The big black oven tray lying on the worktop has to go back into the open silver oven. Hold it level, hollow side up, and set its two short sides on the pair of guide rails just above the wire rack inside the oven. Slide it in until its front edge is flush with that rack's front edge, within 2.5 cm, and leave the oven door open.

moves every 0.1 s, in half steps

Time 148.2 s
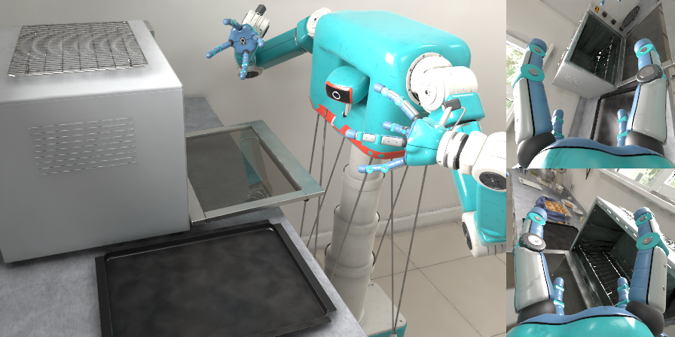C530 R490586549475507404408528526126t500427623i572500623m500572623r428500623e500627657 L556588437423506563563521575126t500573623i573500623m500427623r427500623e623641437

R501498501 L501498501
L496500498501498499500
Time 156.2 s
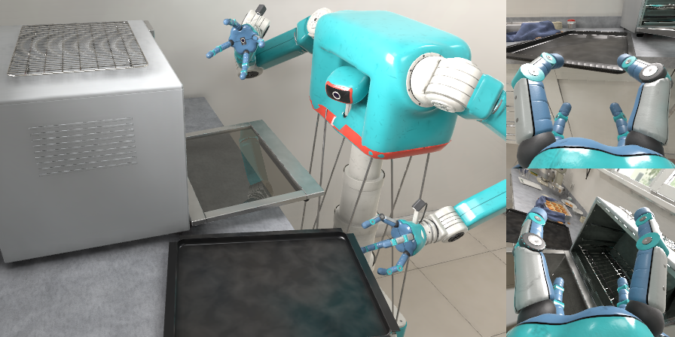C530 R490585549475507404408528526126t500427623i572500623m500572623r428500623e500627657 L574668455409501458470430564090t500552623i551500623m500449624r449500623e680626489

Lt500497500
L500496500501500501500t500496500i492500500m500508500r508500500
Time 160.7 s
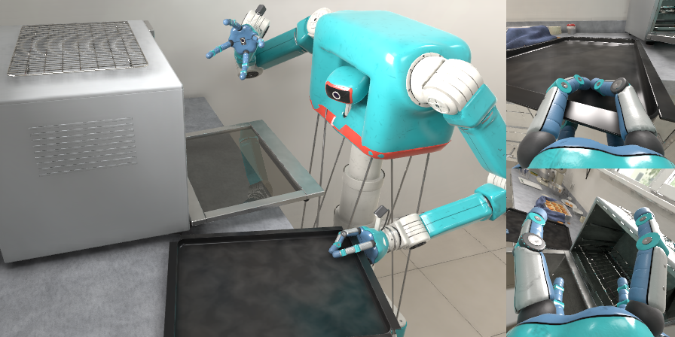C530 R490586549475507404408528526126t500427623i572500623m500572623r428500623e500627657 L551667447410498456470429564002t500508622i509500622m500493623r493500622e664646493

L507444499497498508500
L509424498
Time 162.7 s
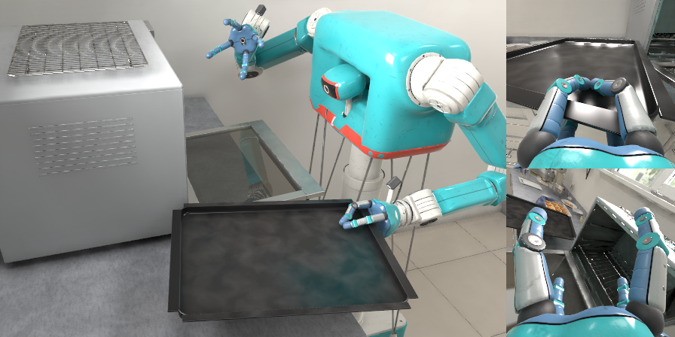C530 R490586549475507404408528526126t500427623i572500623m500572623r428500623e500627657 L554648446411495455472429565002t500508622i509500622m500493623r493500623e666643501

Li465498467r538498462
L500492500i465498467r538498462
Li465498467r538498462
Li465498467r538498462
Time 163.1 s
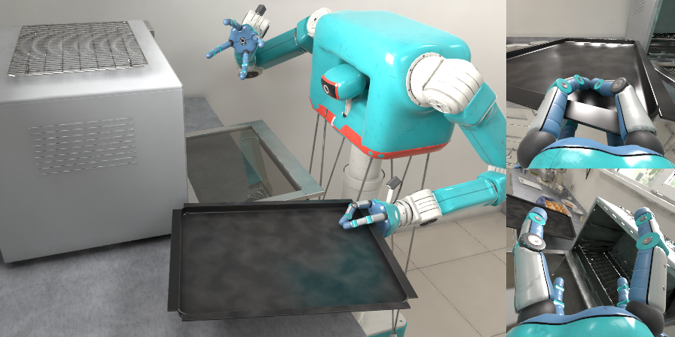C530 R490586549475507404408528526126t500427623i572500623m500572623r428500623e500627657 L554648446411494455472429565002t500508622i509500622m500493623r493500623e667643501

Li465498467m500535466r538498462
Li465498467r538498461
Li465498467r538498461e500500494
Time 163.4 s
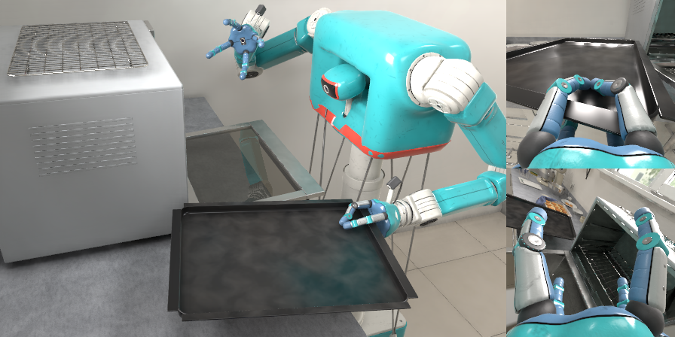C530 R490586549475507404408528526126t500427623i572500623m500572623r428500623e500627657 L554648446411495455472429565002t500508622i509500622m500493623r493500623e667643501

Li465498467r538498461e504498486
Li465497467r538498461e510494470
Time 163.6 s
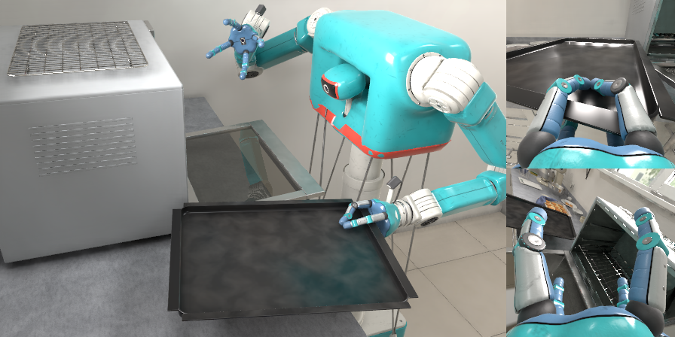C530 R490586549475507404408528526126t500427623i572500623m500572623r428500623e500627657 L554648446411494456472429565002t500508622i509500622m500493623r493500623e666643501

Li465497467r538498461e517490455
Li465497467r538498461e520484441
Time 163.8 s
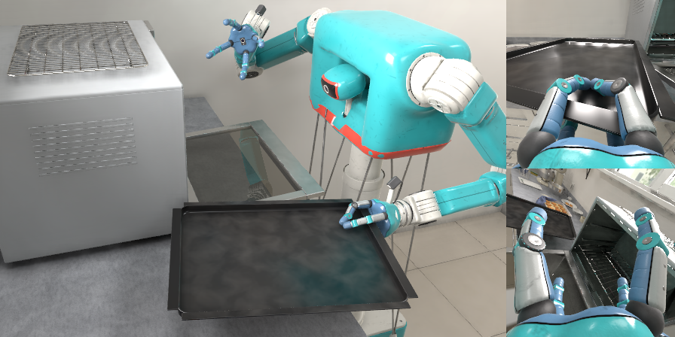C530 R490586549475507404408528526126t500427623i572500623m500572623r428500623e500627657 L554648446411494456472429565002t500508622i509500622m500493623r493500623e667642499

Li465497467r538498461e523478423
Li465497467r538498461e522472405
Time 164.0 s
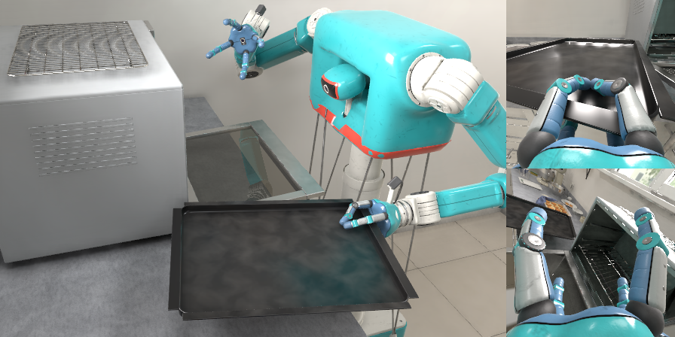C530 R490586549475507404408528526126t500427623i572500623m500572623r428500623e500627657 L554648446411494455472429565002t500508622i509500622m500493623r493500623e669640493

L498492499i465497467r538498461e518466395
L498492499i465497467r538498461e509464389
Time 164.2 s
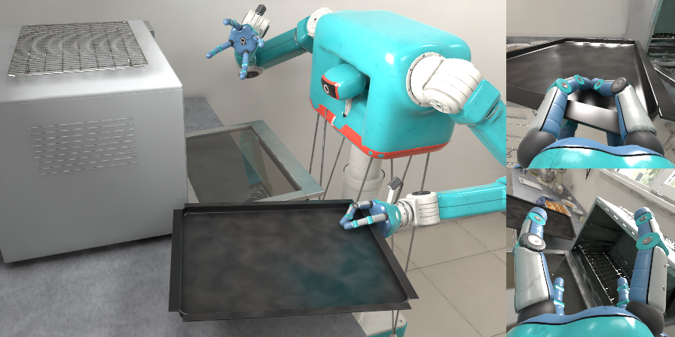C530 R490586549475507404408528526126t500427623i572500623m500572623r428500623e500627657 L554648446411494456472429565002t500508622i509500622m500493623r493500623e671637484

Li465497467r538497460e500464392
Li465497467r538497460e492464399
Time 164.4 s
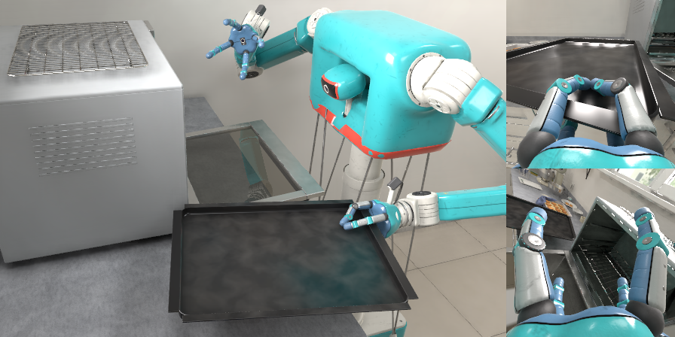C530 R490586549475507404408528526126t500427623i572500623m500572623r428500623e500627657 L554648446410495456472429565002t500508622i509500622m500493623r493500623e672633473

Li465497467r538497460e485464407
L500490500i465497468r538497461e475460394
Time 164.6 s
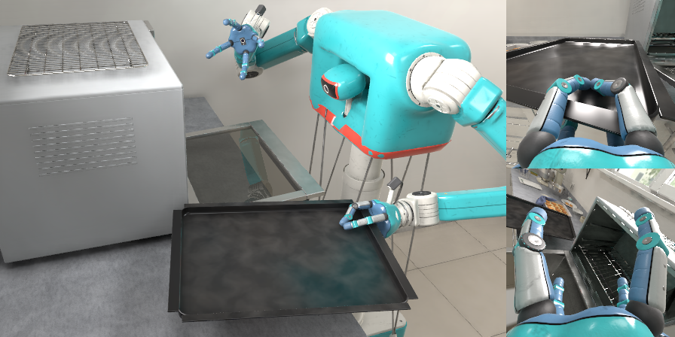C530 R490586549475507404408528526126t500427623i572500623m500572623r428500623e500627657 L554648446411494455472429565002t500508622i509500622m500493623r493500623e671631469

Li465497467r538497460e462442363
Li465497467r538497460e457450391
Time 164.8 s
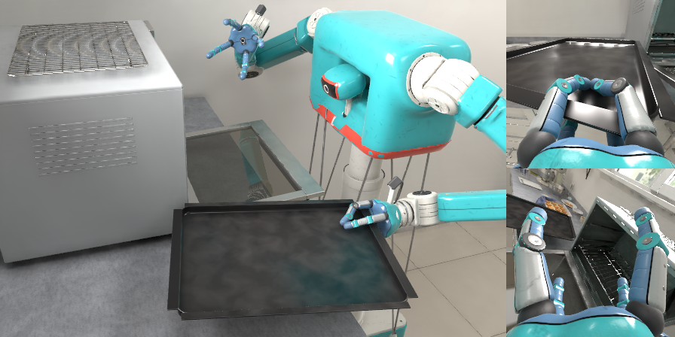C530 R490586549475507404408528526126t500427623i572500623m500572623r428500623e500627657 L554648446410495456472429565002t500508622i509500622m500493623r493500623e668625456

L501492498i465497468r538497460e454460407
L504490502493498506500t500475480i465497467r538497460e434448382
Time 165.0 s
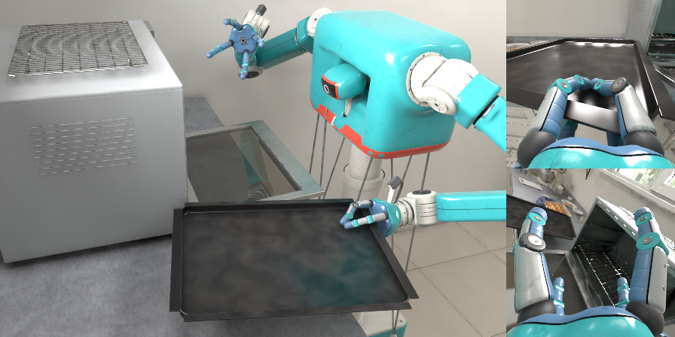C530 R491585550475507404408528526126t500427623i572500623m500572623r428500623e500627657 L554647447410494456472429565002t500508622i509500622m500493623r493500623e664622448

Li465497467r538497460e441458417
Li465497468r538497460e451474445
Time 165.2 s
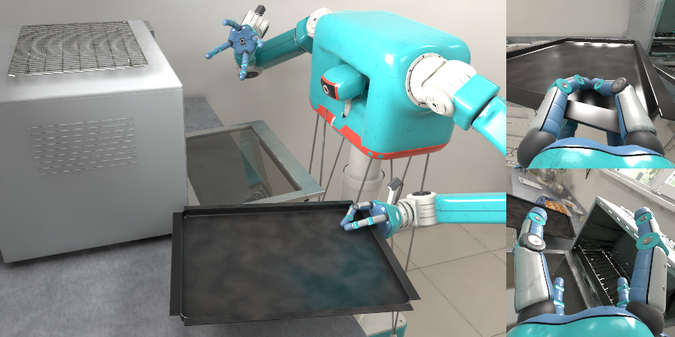C530 R490586549475507404408529526126t500427623i572500623m500572623r428500623e500627657 L554648446411495455472429565002t500508622i509500622m500493623r493500623e659618440

L501490503i465497467r538497460e439468433
Li465497468r538497460e415454417
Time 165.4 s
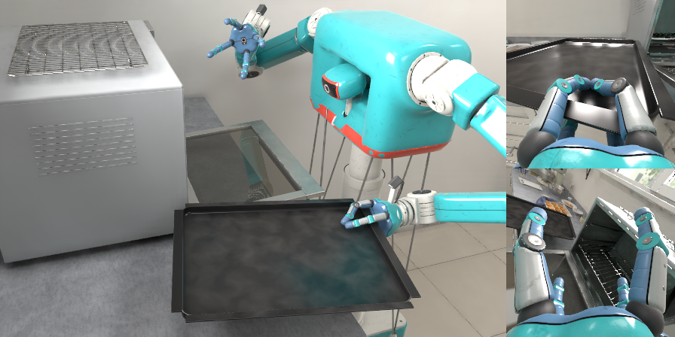C530 R491585549475507404408528526126t500427623i572500623m500572623r428500623e500627657 L554647447411494455472429565002t500508622i509500622m500493623r493500623e654616435

Li465497468r538497460e435466443
L504494495495502507500i465497468r538497460e452472459
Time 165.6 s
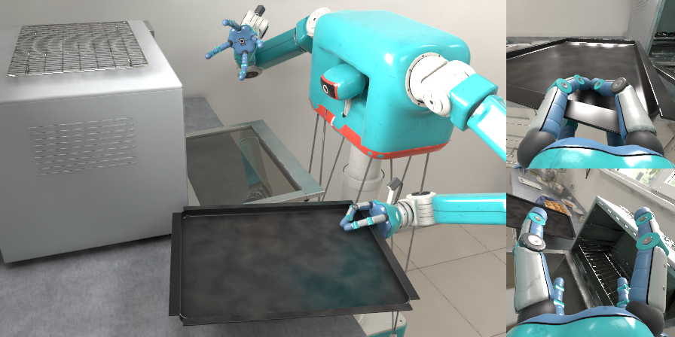C530 R490586549475507404408529526126t500427623i572500623m500572623r428500623e500627657 L553648446411495455472429565002t500508622i509500622m500493623r493500623e651614432

L514486493495506507500i465496468r539497460
L517480479493512506500i465496468r538497459
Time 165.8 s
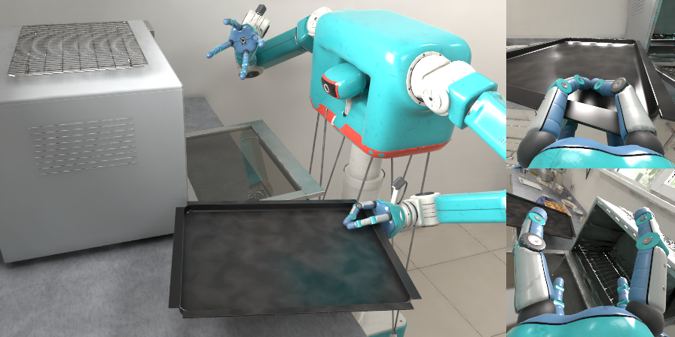C530 R490586549475507404408528526126t500427623i572500623m500572623r428500623e500627657 L555647445409494458474429566002t500508622i509500622m500493623r493500623e644608426

L529478471493520506500i465496468r538497459
L541468465492528508500i465496468r539497459
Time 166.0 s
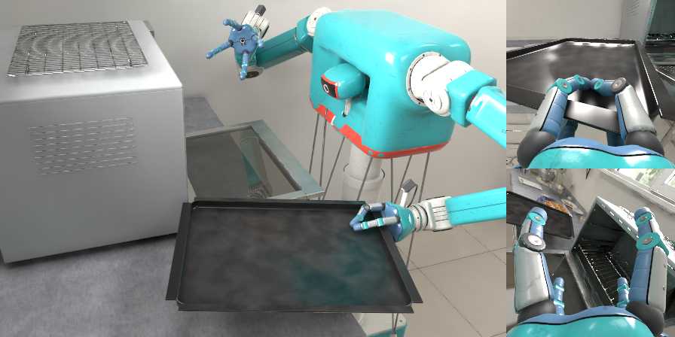C530 R490586549475507404408528526126t500427623i572500623m500572623r428500623e501627657 L558645442406494466480430569002t500508622i509500622m500493623r493500623e644599424

L544468462495530507500i465496468r539497459
L541468459495530507500i465496468r539497459
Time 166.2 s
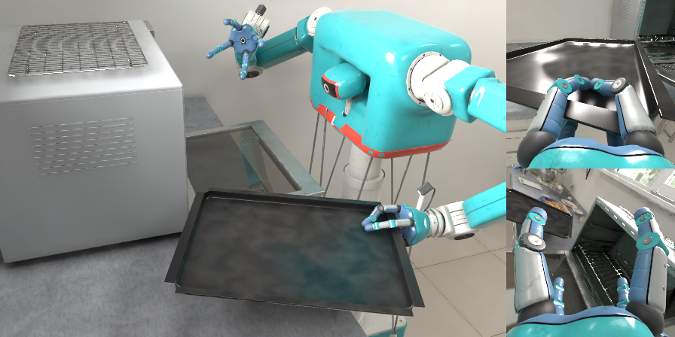C530 R490586549475507404408528526126t500427623i572500623m500572623r428500623e500627657 L563642438403494478488430571002t500508622i509500622m500493623r493500623e641586422

L541466459495530507500i466496468r539497459
L540462460495532507500i466496468r539497459
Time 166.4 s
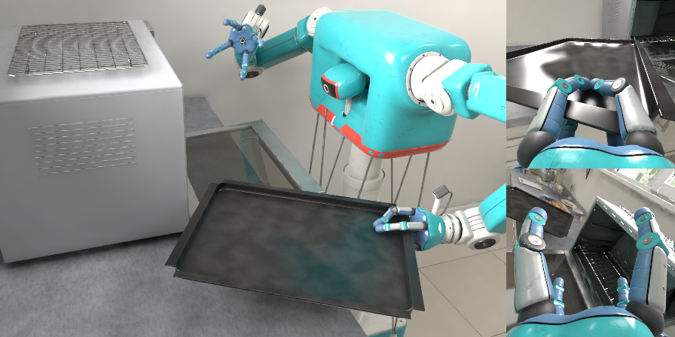C530 R490586549475507404408528526126t500427623i572500623m500572623r428500623e500627657 L567639433401494489497431572002t500508622i509500622m500493623r493500623e638576421

L538460466497532507500i466496468r539497459
L533458468497530507500t500475481i466496468r539497459
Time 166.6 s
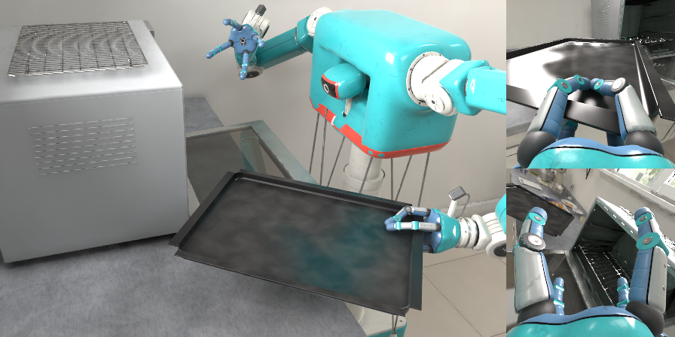C530 R490586549475507404408528526126t500427623i572500623m500572623r428500623e500627657 L571635430400494501506431572002t500508622i509500622m500493623r493500623e634568422

L532458470497530507500i466496468r539497459
L528464475499530508500i466496468r539497459
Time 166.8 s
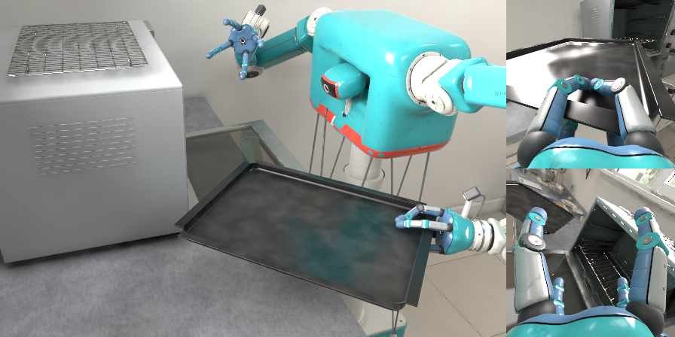C530 R490586549475507404408528526126t500427623i572500623m500572623r428500623e500627657 L574632427401494513514431571002t500508622i509500622m500493623r493500623e630563422

L526472478500530506500i466496468r539497459
L524480484500530506500i466496468r539497458
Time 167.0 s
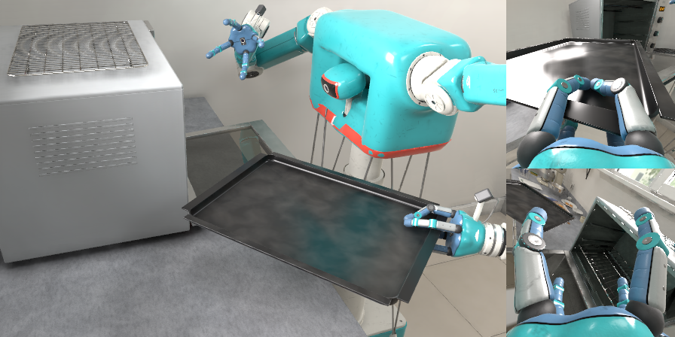C530 R490586549475507404408528526126t500427623i572500623m500572623r428500623e500627657 L577630425403494524521431569002t500508622i509500622m500493623r493500623e629561423

L518488492500530506500i466496468r539497458
L512492503499530508500i466496468r539497458
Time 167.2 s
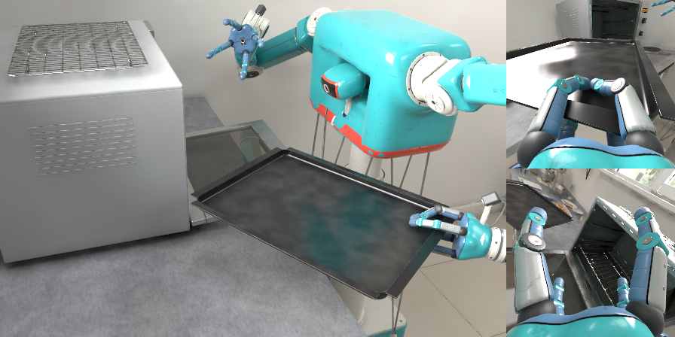C530 R490586549475507404408528526126t500427623i572500623m500572623r428500623e500627657 L579629425407495535529431566002t500508622i509500622m500493623r493500623e628561423

L506494511499530508500i466496468r539497458
L499494523503532508500t500476481i466496468r539497458
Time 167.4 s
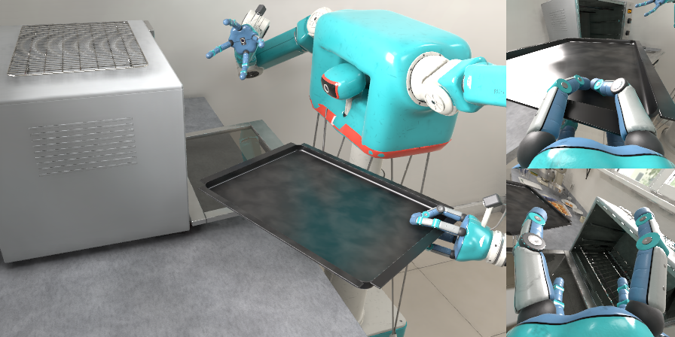C530 R490586549475507404408528526126t500427623i572500623m500572623r428500623e500627657 L579629427411495546537432563002t500508622i509500622m500493623r493500623e629562422

L489494537503530508500i466496468r539497458
L476494548503528508500i466496468r539496458
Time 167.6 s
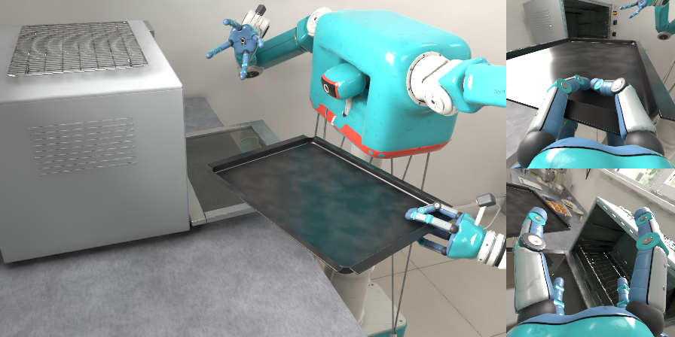C530 R490586549475507404408528526126t500427623i572500623m500572623r428500623e500627657 L578629431417494556544431558002t500508622i509500622m500493623r493500623e629562422

L461494562503528508500i466496468r539496458
L453494571503526508500i466495468r539496458
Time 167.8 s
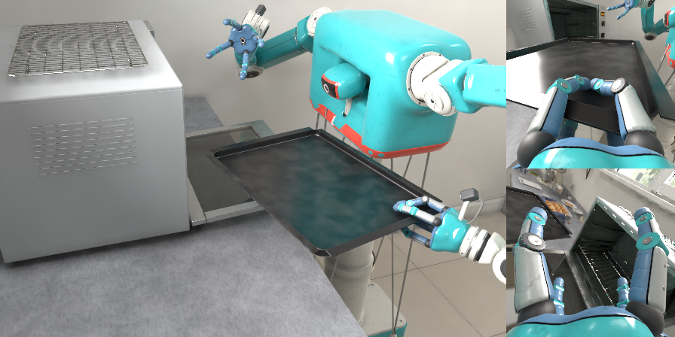C530 R490586549475507404408528526126t500427623i572500623m500572623r428500623e500627657 L573629439424493564550431553002t500508622i509500622m500493623r493500623e630563422

L446496577502522505500i466495469r539496458
L443496580502516505500i466495469r539496458
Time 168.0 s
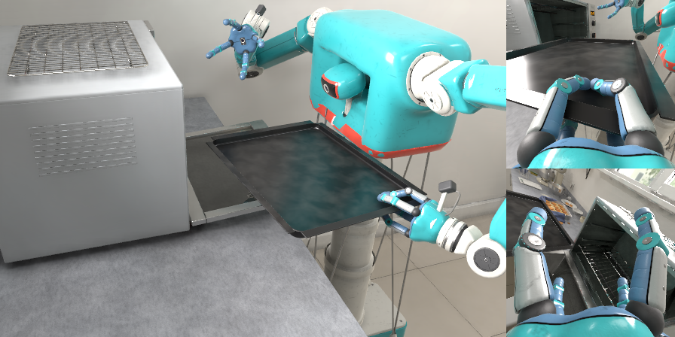C530 R490586549475507404408528526126t500427623i572500623m500572623r428500623e500627657 L567629447429494570554431549002t500508622i509500622m500493623r493500623e630564422

L443494580504512506500i466495469r539496458
L441494579504510506500t500476482i466495469r539496458
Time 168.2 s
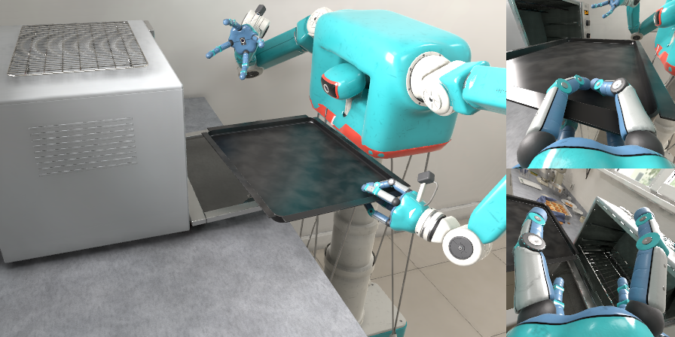C530 R490586549475507404408528526126t500427623i572500623m500572623r428500623e500627657 L561629456432494573556431546002t500508622i509500622m500493623r493500623e630566421

L441494579504508506500i466495469r539496458
L441494579504506506500i466495469r539496457
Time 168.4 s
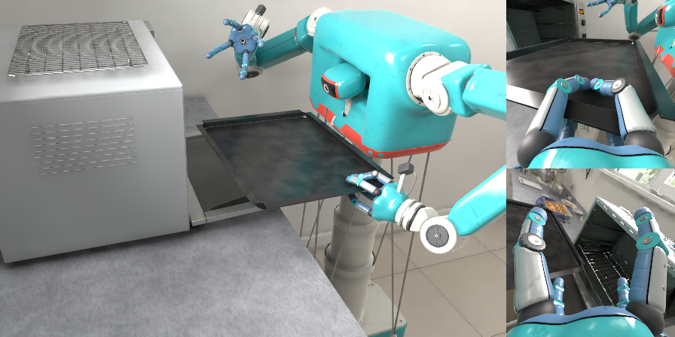C530 R490586549475507404408528526126t500427623i572500623m500572623r428500623e500627657 L555629464434494575557431545002t500508622i509500622m500493623r493500623e632571420

L440494581504504506500i466495469r539496457
L440494581i466495469r539496457
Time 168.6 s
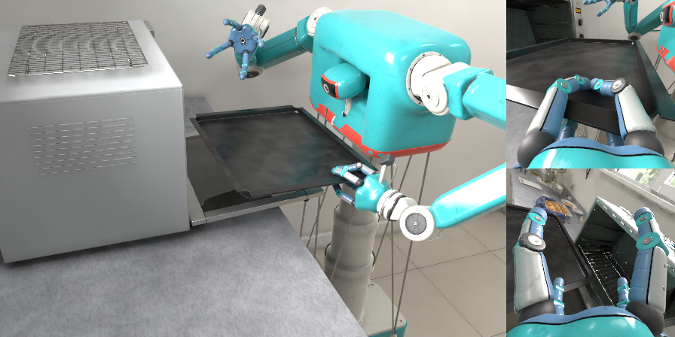C530 R490586549475507404408528526126t500427623i572500623m500572623r428500623e500627657 L549629473435495576558432544002t500508622i509500622m500493623r493500623e633578419

L440494581i466495469r539496457
L443494580i466495469r539496457
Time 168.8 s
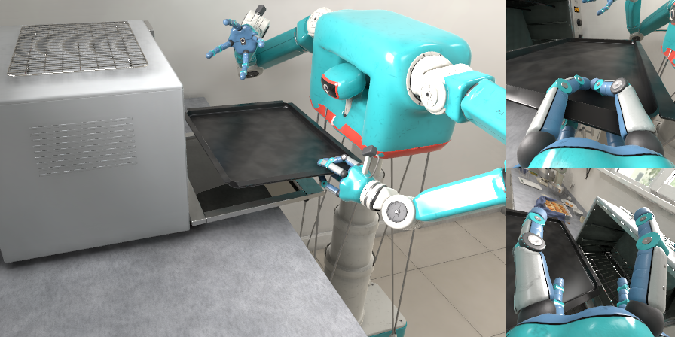C530 R490586549475507404408528526126t500427623i572500623m500572623r428500623e500627657 L542629481435495576558432545002t500508622i509500622m500493623r493500623e632588418

L449494576506498507500i466495469r539496457e464582494
L452494573506496507500i466495469r539496457e451568493
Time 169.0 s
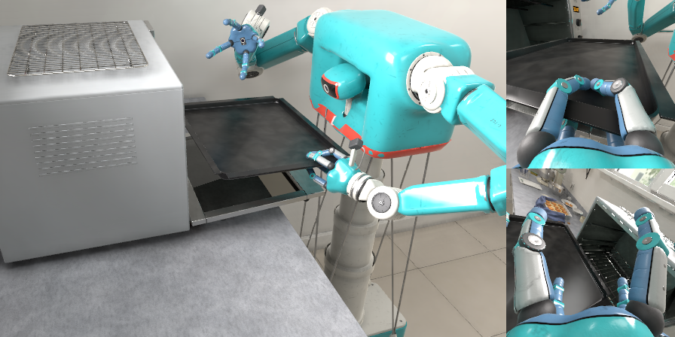C530 R490586549475507404408528526126t500427623i572500623m500572623r428500623e500627657 L537629489435494575558432545002t500508622i509500622m500493623r493500623e628596418

L456494568505496504500i466495469r539496457e455570499
L463494563505496504500t500477482i466495469r539496457e469578507
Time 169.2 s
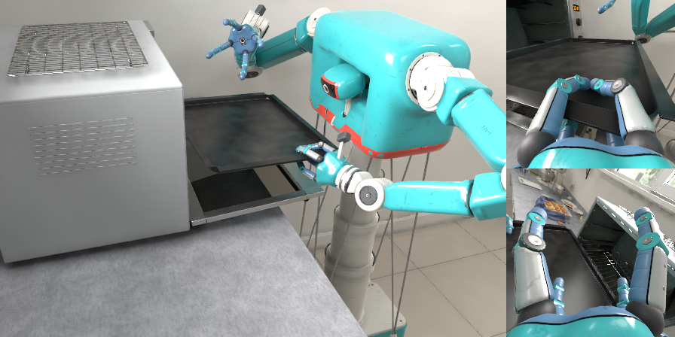C530 R490586549475507404408529526126t500427623i572500623m500572623r428500623e500627657 L532629496433495574557432546002t500508622i509500622m500493623r493500623e623602417

L470494557504496506500i466495469r539496457e477582514
L474492548506496507500i466495469r539496456
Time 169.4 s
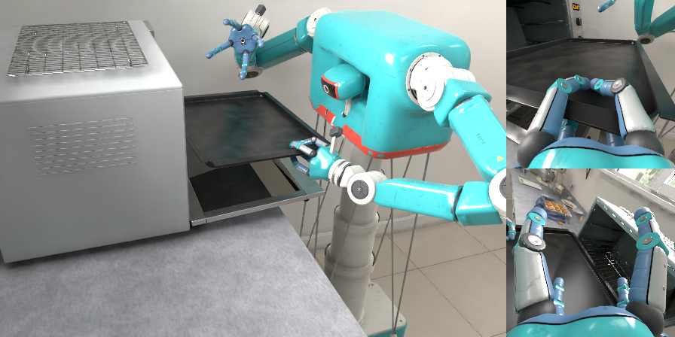C530 R490586549475507404408529526126t500427623i572500623m500572623r428500623e500627657 L529629501432494573556432547002t500508622i509500622m500493623r493500623e620610419

L481494535506496507500i466495469r539496456
L491494522i466495469r539496456
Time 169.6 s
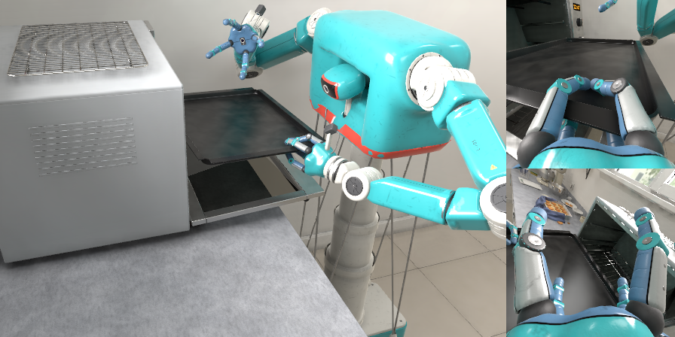C530 R490586549475507404408529526126t500427623i572500623m500572623r428500623e500627657 L526629504431494572556432547002t500508622i509500622m500493623r493500623e618616421

L498494510i466495469r539496456
Lt500477483i466495469r539496456
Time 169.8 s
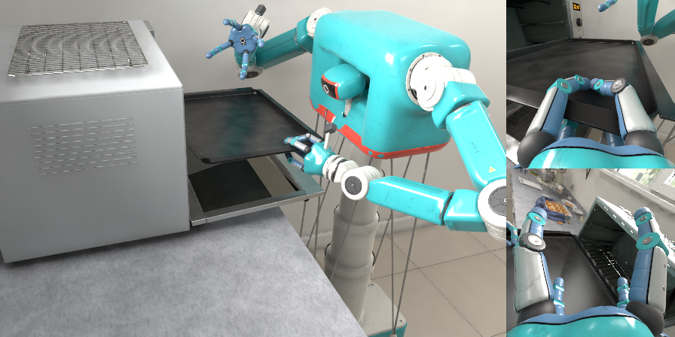C530 R490586549475507404408528526126t500427623i572500623m500572623r428500623e500627657 L526629505431494572556432547002t500508622i509500622m500493623r493500623e618618421

L501494503507500505500i466494469r539496456
Li466494469r539496456
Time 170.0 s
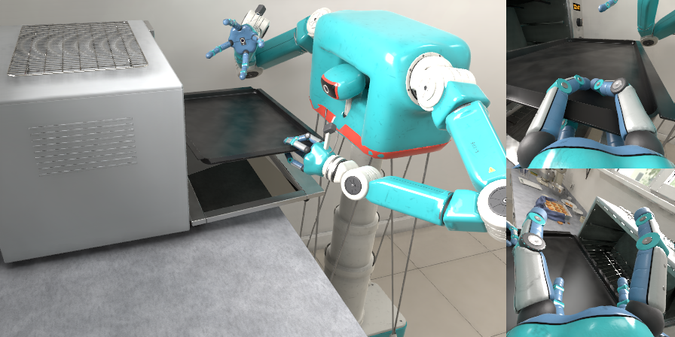C530 R490586549475507404408528526126t500427623i572500623m500572623r428500623e500627657 L526629505431494572555431547002t500508622i509500622m500493623r493500623e618618421

L502494501507500505500i466494469r539496456
Li466494469r539496456
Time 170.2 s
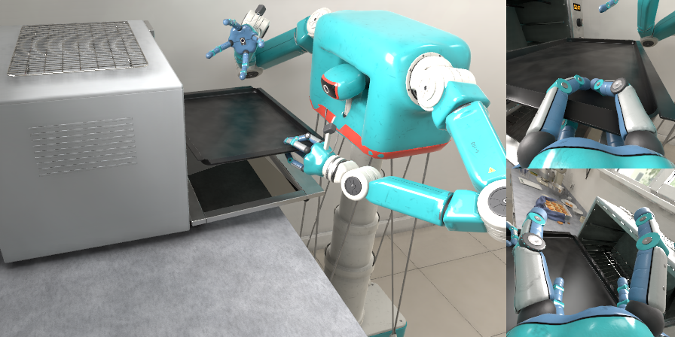C530 R490586549475507404408528526126t500427623i572500623m500572623r428500623e500627657 L526629505431493572555431546002t500508622i509500622m500493623r493500623e618618421

Li466494469r539496456
L499492502i466494469r539496456
L493492501505500504500i466494469r539496456
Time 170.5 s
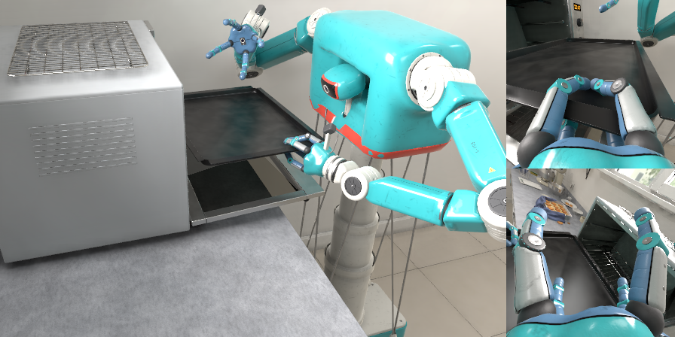C530 R490586549475507404408528526126t500427623i572500623m500572623r428500623e500627657 L526629505431493572555431546002t500508622i509500622m500493623r493500623e618618421

L485494500506502502500i466494469r539496455
L476494496506502502500i466494469r539496455
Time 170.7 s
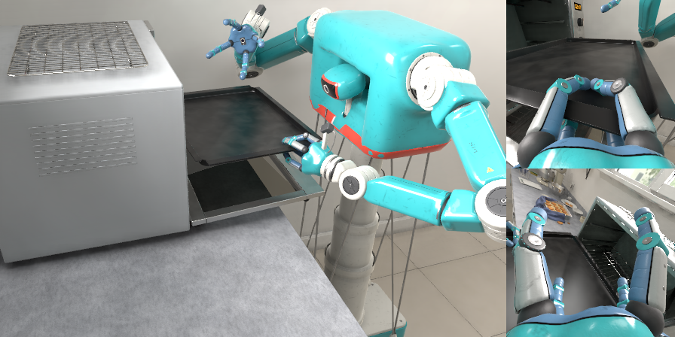C530 R490586549475507404408528526126t500427623i572500623m500572623r428500623e500627657 L524629505431494572554430546002t500508622i509500622m500493623r493500623e616618421

L468494493503500503500i466494469r539496455
L464492494i466494469r539496455
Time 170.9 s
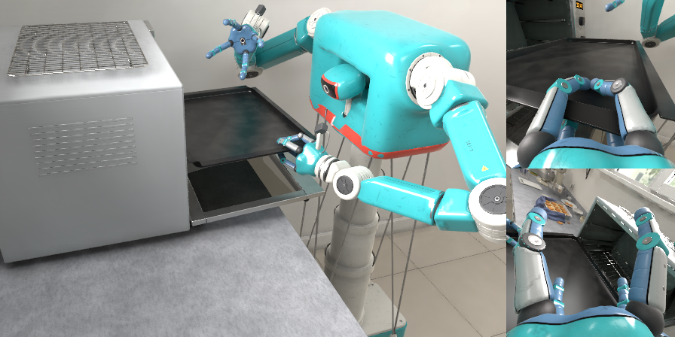C530 R490586549475507404408529526126t500427623i572500623m500572623r428500623e500627657 L521629504431495573554429546002t500508622i509500622m500493623r493500623e613617420

L464494494i466494469r539496455
L466492492504502506500i466494469r539496455
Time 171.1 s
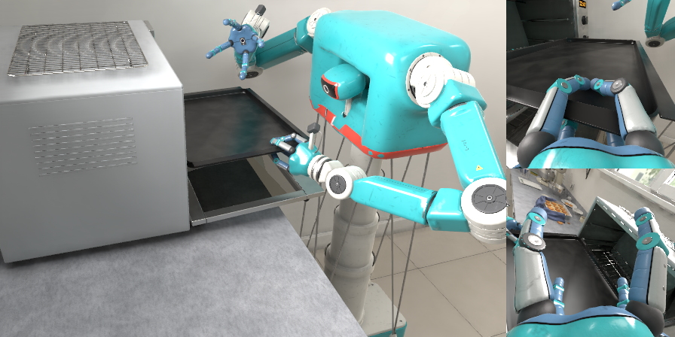C530 R490586549475507404408528526126t500427623i572500623m500572623r428500623e500627657 L517629504431495572554429546002t500508622i509500622m500493623r493500623e609617420

L466494488i466494469r539496455
L464494478504504506500i466494469r539496455
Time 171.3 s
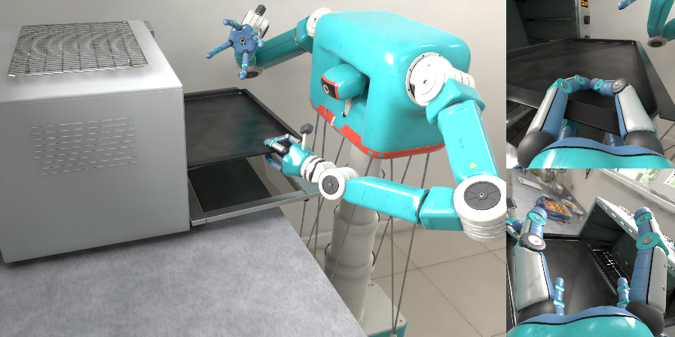C530 R490586549475507404408529526126t500427623i572500623m500572623r428500623e500627657 L513629502432495573554429545002t500508622i509500622m500493623r493500623e605615419

L461496473504506506500i466494469r539495455
L457494467504506506500t500478484i466494470r539495455
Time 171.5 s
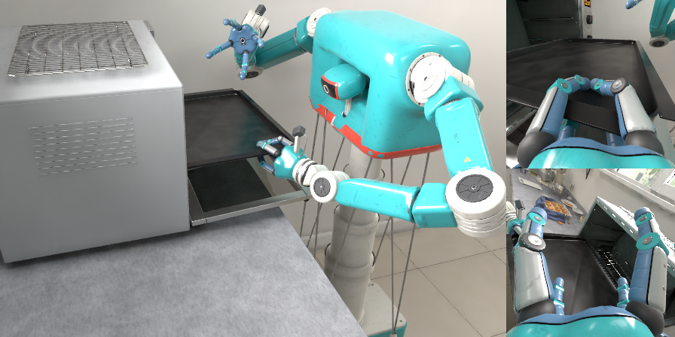C530 R490586549475507404408528526126t500427623i572500623m500572623r428500623e500627657 L509629500434495575555429544002t500508622i509500622m500493623r493500623e600611418

L450494464504506506500i466494470r539495455
L441496465504506506500i466494470r540495455
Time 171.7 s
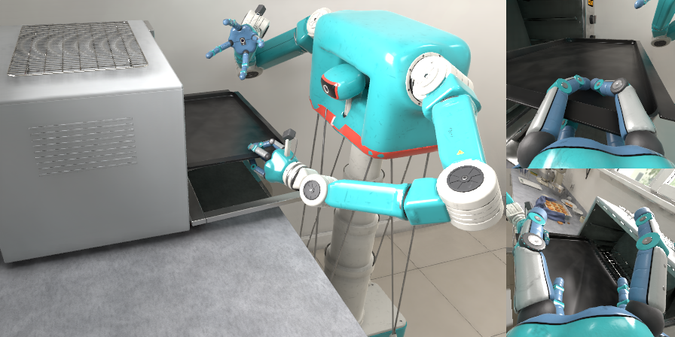C530 R490586549475507404408528526126t500427623i572500623m500572623r428500623e500627657 L503630496436495576556429543002t500508622i509500622m500493623r493500623e595607418

L436498467i466494470r540495455e440472503
L431496469i466493470r540495455e436474508
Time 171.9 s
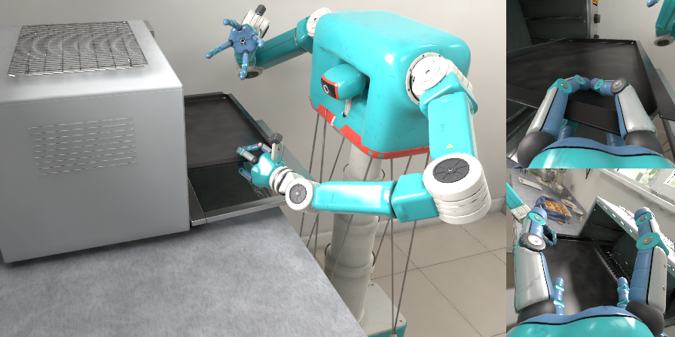C530 R490586549475507404408529526126t500427623i572500623m500572623r428500623e500627657 L496630492437495577556429542002t500508622i509500622m500493623r493500623e588603418

L426496469504500506500i466493469r540495454e440490514
L424496469i466493469r540495454e442500519
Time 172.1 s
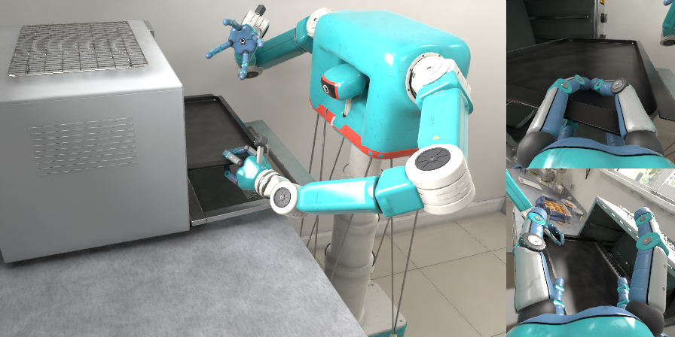C530 R490586549475507404408529526126t500427623i572500623m500572623r428500623e500627657 L488631489437495578557429541002t500508622i509500622m500493623r493500623e581601419

L430498471504500506500i466493469r540495454
L439496475506500507500i466493469r540495454
